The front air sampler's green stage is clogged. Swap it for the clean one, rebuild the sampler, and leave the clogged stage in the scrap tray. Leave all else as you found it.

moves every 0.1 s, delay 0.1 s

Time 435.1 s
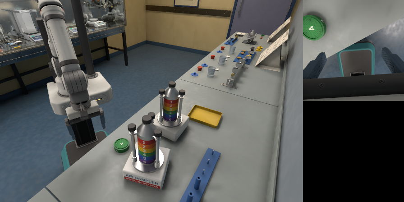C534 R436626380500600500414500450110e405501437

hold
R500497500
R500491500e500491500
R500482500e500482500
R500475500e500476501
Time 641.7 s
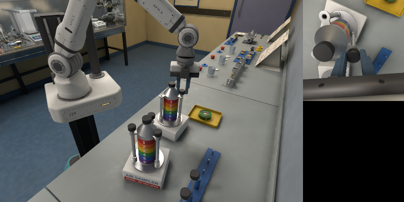C534 R534597408500600500594500465025e458487426

R500499500500564500500
R500499500500564500500
R500499500500565500500
R500499500500565500500
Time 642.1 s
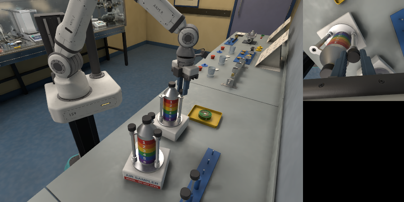C534 R534597408500600500531500405025e458487426

R500499500500564500500
R500499500500564500500
R500499500500564500500
R500499500500565500500
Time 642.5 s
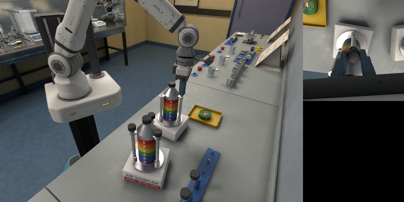C534 R534597408500600500445500417025e458487426

R500499500500565500500
R500499500500564500500
R500499500500564500500
R500499500500564500500
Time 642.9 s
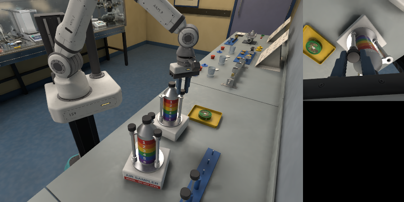C534 R534597408500600500400500491025e458487426

R500499500500565500500
R500499500500565500500
R500499500500564500500
R500499500500564500500
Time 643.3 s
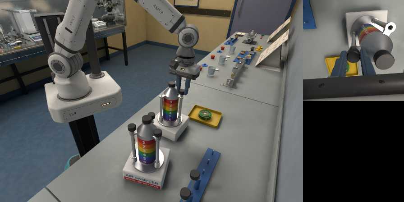C534 R534597408500600500431500573025e458487426

R500499500500564500500
R500499500500549500500
R500499500500525500500
hold
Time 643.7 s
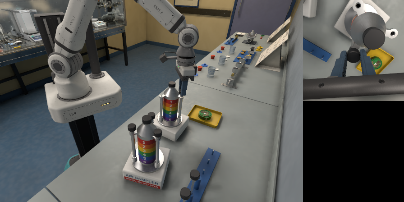C534 R534597408500600500500500600025e458487426

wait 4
R500498500
hold
hold
R500498500500500500514
R500498500500500500505
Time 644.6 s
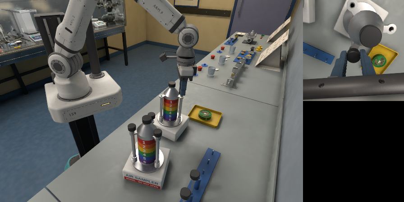C534 R534597408500600500502500600025e458487426

hold
hold
hold
hold
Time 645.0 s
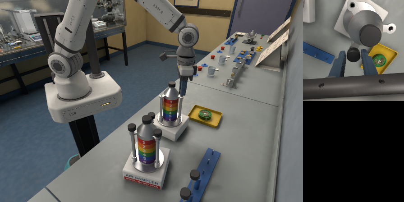C534 R534596408500600500502500600030e457487426

R500499500500494500500
R500496500500473500500
R500492500500450500500
R500491500500438500500
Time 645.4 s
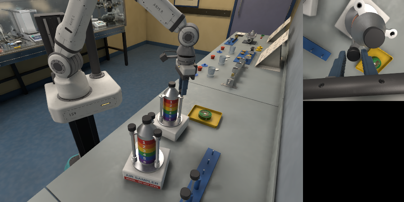C534 R534595408500600500468500595030e457487426

R500493500500436500500
R500496500500436500500
R500498500500436500500
R499500500500436500500
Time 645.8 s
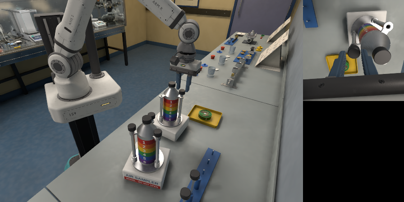C534 R534593408500600500406500534030e456486426

R499500500500435500500
R500500500500435500500
R500500500500436500500
R500500500500436500500
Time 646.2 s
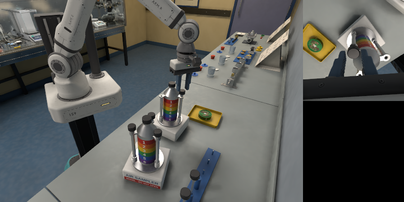C534 R534593408500600500415500447030e456486426

R500500500500436500500
R500499500500436500500
R500500500500436500500
R500500500500435500500
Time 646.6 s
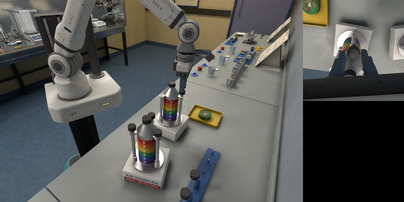C534 R534593408500600500488500401030e456486426

R500500500500435500500
R500500500500436500500
R500500500500436500500
R500500500500436500500
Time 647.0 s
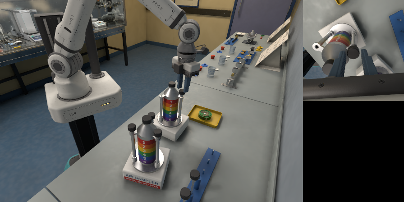C534 R534593408500600500570500429030e456486426

R499500500500435500500
R499500500500435499500
R500500500500436499500
R500502500500436499500
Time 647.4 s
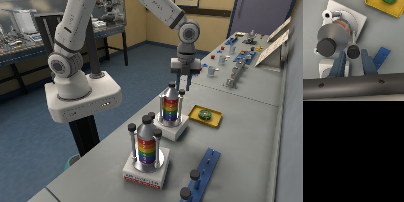C534 R534593408500600500599500511030e456486426

R500505500500436500500
R500508500500436500500
R500509500500441500500
R500506501500463500500
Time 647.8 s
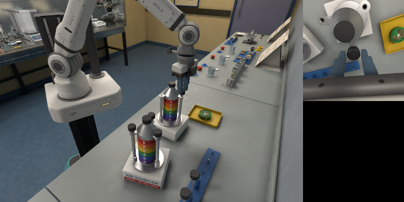C534 R534596408500600500555500583030e457487426

R500502501500485500500
hold
hold
R500499499500501500492
hold
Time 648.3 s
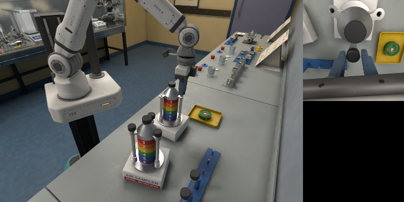C534 R534597409500600500544500590030e458487426

hold
hold
R500500500500506500500
R500500500500527500495
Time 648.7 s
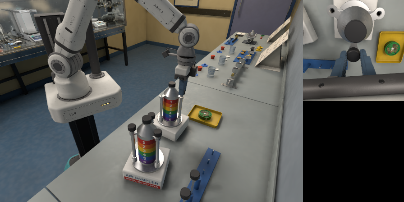C534 R534596408500600500545500589025e458487426

R500500500500549500500
R500500500500562500500
R500500500500564500500
R500500501500564500500
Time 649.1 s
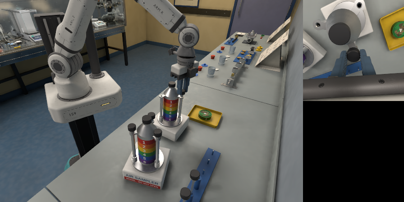C534 R534596408500600500591500542025e458487426

R500500501500564500500
R500500501500565500500
R500500501500565500500
R500500501500564501500
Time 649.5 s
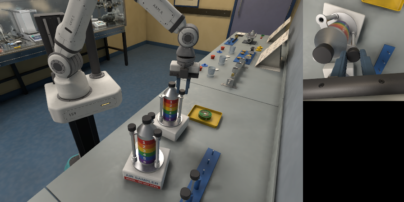C534 R533596408500600500589500455025e457487426

R501500501500564501500
R501500500500564501500
R501500500500565500500
R501500500500565500500
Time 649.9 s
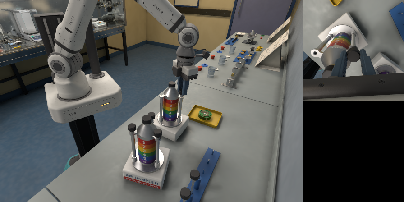C534 R533596408500600500520500402025e458487426

R501500500500565500500
R501500500500564500500
R501500500500564500500
R501500500500564500500
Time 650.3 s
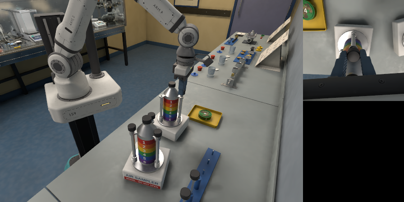C534 R533596409500600500436500423025e458487426

R501500500500565500500
R501500499500565500500
R500500499500564500500
R500500499500564501500
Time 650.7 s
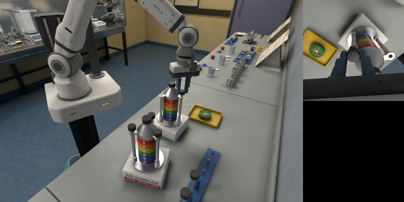C534 R534596409500600500400500503025e457487426

R500500499500564501500
R500500499500565501500
R500500499500565500500
R500500500500564501500
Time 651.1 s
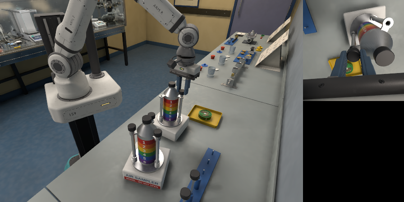C534 R534597409500600500440500580025e458487426

R500500500500558501500
R500500500500537500500
R500500500500515500500
hold
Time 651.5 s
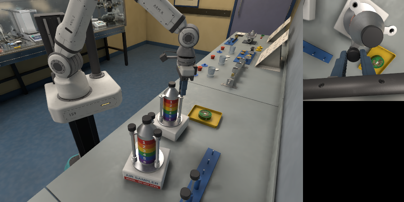C534 R534597408500600500501500600025e458487426

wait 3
R500501500
hold
hold
R500501500500500500515
R500501500500500500505
hold
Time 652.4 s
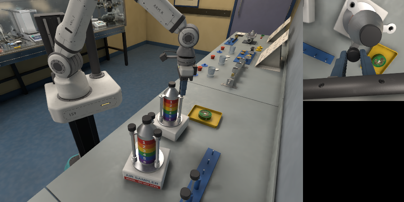C534 R534597408500600500502500600031e458487426

hold
hold
hold
R500499500500494500500
